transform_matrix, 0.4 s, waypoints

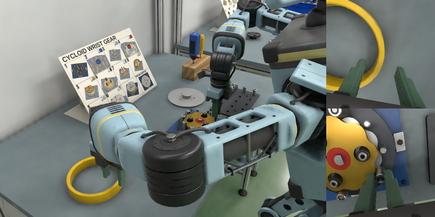R 350 -34 67, 0 0 -100, 0 -100 0, 15. L 458 431 67, 0 0 -100, -100 0 0, 47. Base. Camera 12 855 688, 46 -70 -54, -84 -54 0
right matrix: 1.000 0.000 -0.004 0.350 0.000 -1.000 -0.002 -0.034 -0.004 0.002 -1.000 0.067; gripper: 0.015
left matrix: -0.001 -1.000 0.004 0.458 -1.000 0.001 -0.001 0.431 0.001 -0.004 -1.000 0.067; gripper: 0.047
base: 0.000 0.000 0.000

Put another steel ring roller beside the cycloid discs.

right matrix: 1.000 -0.001 -0.002 0.350 -0.001 -1.000 -0.001 -0.034 -0.002 0.001 -1.000 0.062; gripper: 0.000
